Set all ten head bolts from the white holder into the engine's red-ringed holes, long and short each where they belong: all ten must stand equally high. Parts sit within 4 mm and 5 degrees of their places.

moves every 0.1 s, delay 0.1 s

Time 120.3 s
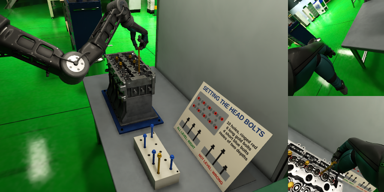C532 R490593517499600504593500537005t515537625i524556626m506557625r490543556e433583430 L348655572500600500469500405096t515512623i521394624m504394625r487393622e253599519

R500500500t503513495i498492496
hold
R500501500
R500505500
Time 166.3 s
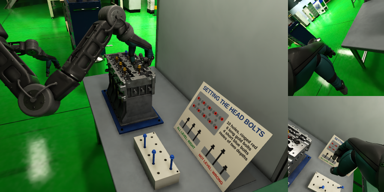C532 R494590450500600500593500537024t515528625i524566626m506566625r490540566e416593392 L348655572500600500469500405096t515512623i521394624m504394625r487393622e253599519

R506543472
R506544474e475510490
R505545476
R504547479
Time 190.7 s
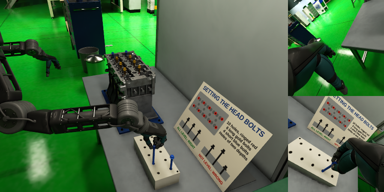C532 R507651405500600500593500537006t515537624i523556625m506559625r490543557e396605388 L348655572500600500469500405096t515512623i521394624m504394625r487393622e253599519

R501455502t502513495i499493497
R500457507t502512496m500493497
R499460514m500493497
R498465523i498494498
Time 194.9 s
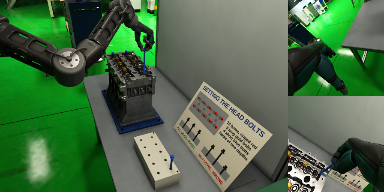C532 R497588499503600501593497537005t515538624i523556625m506559625r490543556e437573412 L348655572500600500469500405096t515512623i521394624m504394625r487393622e254599519

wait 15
R500501500
R500503500
R500505500499500499500
R500506500
R500506501499500498500
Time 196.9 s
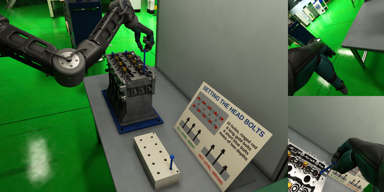C532 R497589499503600501593497537005t515538624i523556625m506559625r490543556e437574411 L348655572500600500469500405096t515512623i521394624m504394625r487393622e254599519

R500505500
hold
hold
hold
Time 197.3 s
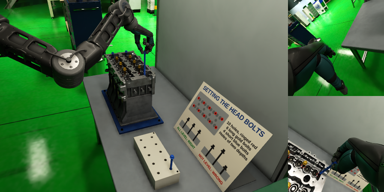C532 R497591499505600500593496537005t515538624i523556625m506559625r490543556e437574411 L348655572500600500469500405096t515512623i521394624m504394625r487393622e254599519

R500504500
R499508500
R499510500
R500509500
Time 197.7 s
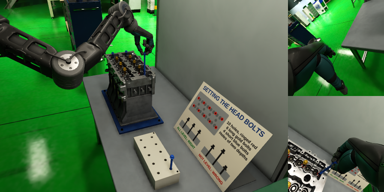C532 R497593499505600500593496537005t515538624i523556625m506559625r490543556e436575411 L348655572500600500469500405096t515512623i521394624m504394625r487393622e254599519

R501509500
R500509500t502511496i499495498m499491495
R500509500
R500508500
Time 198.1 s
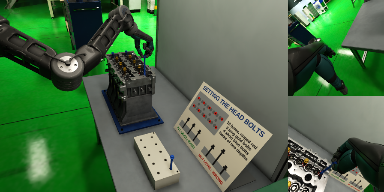C532 R497597499505600500593496537005t515538624i523556625m506558625r490543556e435577410 L348655572500600500469500405096t515512623i521394624m504394625r487393622e254599519

R500507500
R500505500
R500504500
R500504500
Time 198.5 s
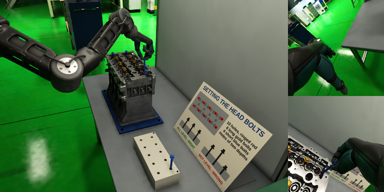C532 R497599499505600500593495537005t515538624i524556625m505558624r490543556e435578410 L348655572500600500469500405096t515512623i521394624m504394625r487393622e254599519

hold
hold
R499501499
R499499499e502496499
R499496499
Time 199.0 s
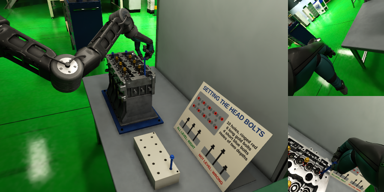C532 R497599499505600500593495537005t515538624i524556625m505558624r490543556e435578410 L348655572500600500469500405096t515512623i521394624m504394625r487393622e254599519

R500494499
R501494500
hold
hold
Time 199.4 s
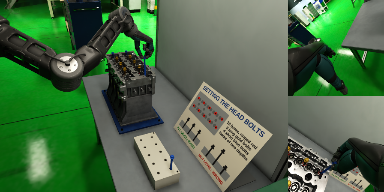C532 R497598499505600500593495537005t515538624i524556625m505558624r490543556e435577410 L348655572500600500469500405096t515512623i521394624m504394625r487393622e254599519

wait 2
R500500500501500501500
R501500500501500502500
R501500500502500502500
R501499500
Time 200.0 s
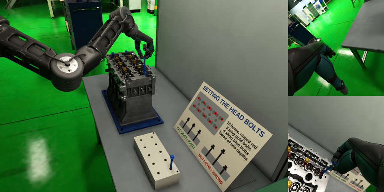C532 R497598499503600501593497537005t515538624i524556625m505558624r490543556e435577410 L348655572500600500469500405096t515512623i521394624m504394625r487393622e254599519

R500500500501500501500
hold
hold
hold
R500499500501500501500
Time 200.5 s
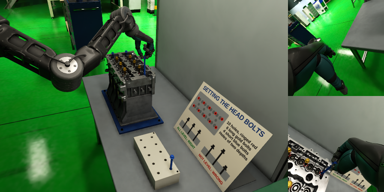C532 R497598499502600502593497537005t515538624i524556625m505558624r490543556e435577410 L348655572500600500469500405096t515512623i521394624m504394625r487393622e254599519

R501499500t500511497i499495499
hold
R500500500501500500500
hold
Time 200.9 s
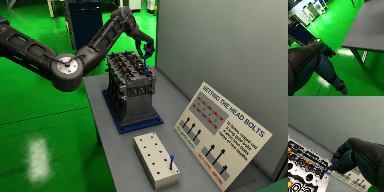C532 R498597499501600503593498537005t515537624i524556625m505558624r490543556e435577410 L348655572500600500469500405096t515512623i521394624m504394625r487393622e254599519

hold
hold
R500500500501500500500
R500500500501500501500
R501500500501500501500
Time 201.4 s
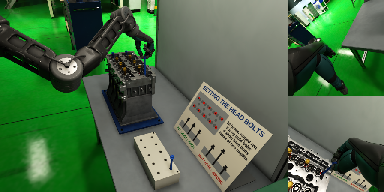C532 R498598499501600504593497537005t515537624i524556625m505558624r490543556e435578410 L348655572500600500469500405096t515512623i521394624m504394625r487393622e254599519

R501499500502500502500
hold
R500500499
hold
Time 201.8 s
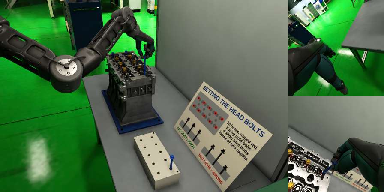C532 R498597499499600506593499537005t515537624i524556625m505558624r490543556e434578410 L348655572500600500469500405096t515512623i521394624m504394625r487393622e254599519

R500500500
hold
hold
R500501500
R500503500
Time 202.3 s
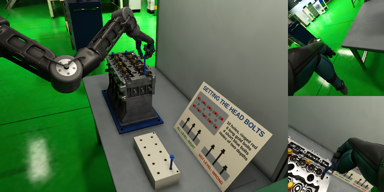C532 R498598499499600506593499537005t515537624i524556625m505558624r490543556e434579410 L348655572500600500469500405096t515512623i521394624m504394625r487393622e254599519

R499504500
R499505500
R500506500
R501507499
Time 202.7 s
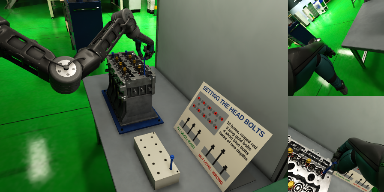C532 R497599499499600506593499537005t515537624i524556625m505558624r490543556e434579410 L348655572500600500469500405096t515512623i521394624m504394625r487393622e254599519

hold
Rt501512495i499495498m501492496
R500500500
hold
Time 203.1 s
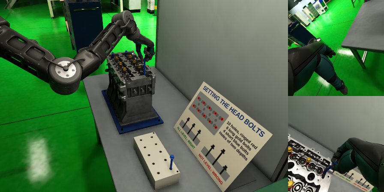C532 R498601498499600506593499537005t515537624i524555625m506558624r490543556e433580409 L348655572500600500469500405096t515512623i521394624m504394625r487393622e254599519

R500501500
R500504500
R500509500
R499514500
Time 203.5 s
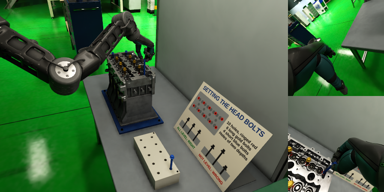C532 R498602498499600506593499537005t514537624i524555625m507558624r490543556e433580409 L348655572500600500469500405096t515512623i521394624m504394625r487393622e254599519

R499517500
R500518500
R500517501
R500516501
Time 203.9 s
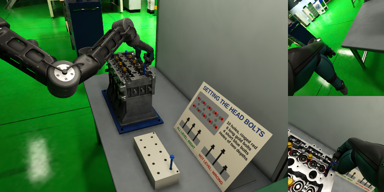C532 R497609498499600506593499537005t514537624i524555625m507558624r490543556e431583409 L348655572500600500469500405096t515512623i521394624m504394625r487393622e254599519

R500515501t501508498i499498499m499495497
R500512500
R500509500
R501507500m500494498
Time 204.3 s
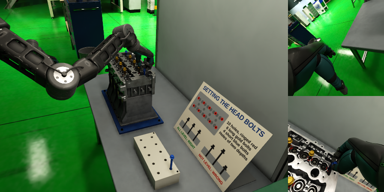C532 R497614499499600506593499537005t515537624i524556625m506558624r490543556e430585409 L348655572500600500469500405096t515512623i521394624m504394625r487393622e254599519

R501506500
R500505500
R499504500
hold
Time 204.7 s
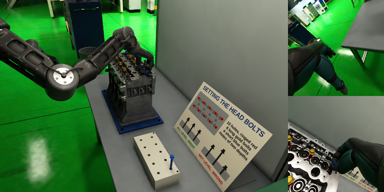C532 R497617499499600506593499537005t515537624i524556625m506558625r490543556e429586409 L348655572500600500469500405096t515512623i521394624m504394625r487393622e254599519

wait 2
Rt500504499i500498500m500497499
Rt500499500i500499500m500499500
Rt500498500i500502500m500502500
Rt500496500i500505500m500504500
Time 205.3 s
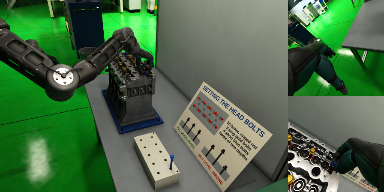C532 R497617499499600506593499537006t515537624i524556625m506558625r490543556e429586409 L348655572500600500469500405096t515512623i521394624m504394625r487393622e254599519

Rt500493500i500510500m500509500r500499502
Rm500507500r500499505
Ri500505500m500504500r500499505
Rt501498500r500499505
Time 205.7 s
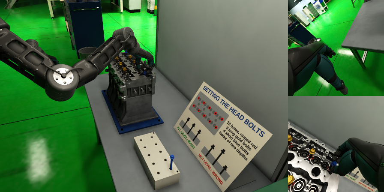C532 R497617499499600506593499537021t514530624i524564625m506566625r490543558e429586409 L348655572500600500469500405096t515512623i521394624m504394625r487393622e254599519

Rr500499504
Rr500498504
hold
Rr500499502
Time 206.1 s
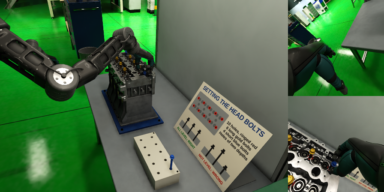C532 R497617499499600506593499537023t515528624i524566625m506567625r490541564e429586409 L348655572500600500469500405096t515512623i521394624m504394625r487393622e254599519

hold
R500498500
R500493500
R500485500
R501477498e506491498
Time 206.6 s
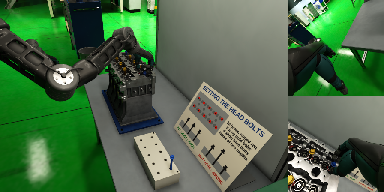C532 R497617499499600506593499537023t515528624i524566625m506567625r490540566e429586409 L348655572500600500469500405096t515512623i521394624m504394625r487393622e254599519

R504476489e504491492
R508483473
R511493459
R512501451
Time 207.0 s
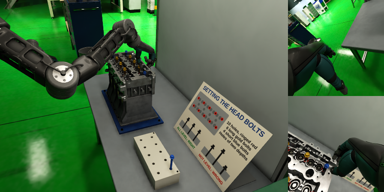C532 R499608494499600507593498537023t515528624i524566625m506567625r490540566e431583406 L348654572500600500469500405096t515512623i521394624m504394625r487393622e253599519

R514505449499500500500
R514510448
R514513449498500500500
R513516449
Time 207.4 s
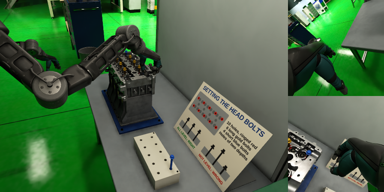C532 R504609474499600506593499537023t515528624i524566625m506567625r490540566e424587396 L348655572500600500469500405096t515512623i521394624m504394625r487393622e253599519

R514518451498501500500
R513521453498501499500
R513522454498500499500
R512523453498500500500e489501485
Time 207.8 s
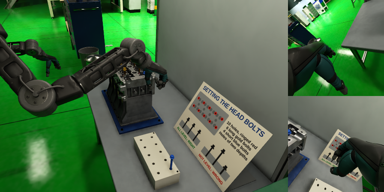C532 R510616453499600504593499537023t515528624i524566625m506567625r490540566e417590389 L348655572500600500469500405096t515512623i521394624m504394625r487393622e253599519

R513523452498500500500
R513522452498500499500
R513522453
R513523454499500500500
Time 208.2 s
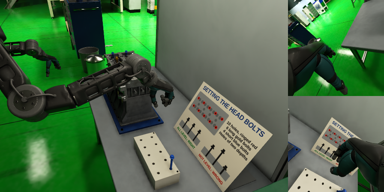C532 R515626434500600501593500537023t515528624i524566625m506567625r490540566e413590384 L348655572500600500469500405096t515512623i521394624m504394625r487393622e253599519

R513523453499500500500
R513522453
R512524455
R512527457
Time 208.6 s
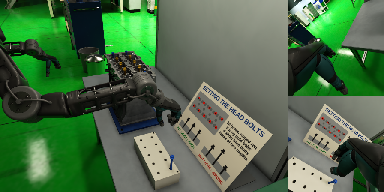C532 R521635415500600500593500537024t515528624i524566625m506567625r490540566e412590382 L348655572500600500469500405096t515512623i521394624m504394625r487393622e253599519

R510533465
R507539476
R503540487
R501535495
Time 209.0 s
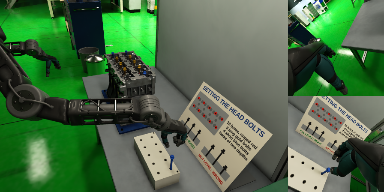C532 R524646401500600500593500537024t515528624i524566625m506567625r490540566e414589385 L348655572500600500469500405096t515512623i521394624m504394625r487393622e253599519

R500526499
R500518500
R499510500
hold
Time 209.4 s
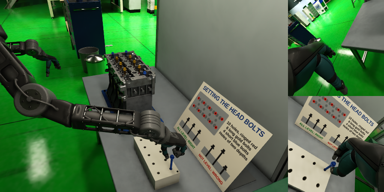C532 R525660399500600500593500537024t515528624i524566625m506567625r490540566e416591389 L348655572500600500469500405096t515512623i521394624m504394625r487393622e253599519

R500501500
hold
R500500500
Rt500505500i500495500m500496500
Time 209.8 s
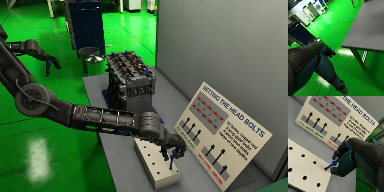C532 R525661399500600500593500537024t515528624i524566625m506567625r490540566e416591390 L348655572500600500469500405096t515512623i521394624m504394625r487393622e253599519

R500500500
R501499500i500495500m500496500
Rt500504500i500494500m500496500
Rt500504500i500495500m500496500
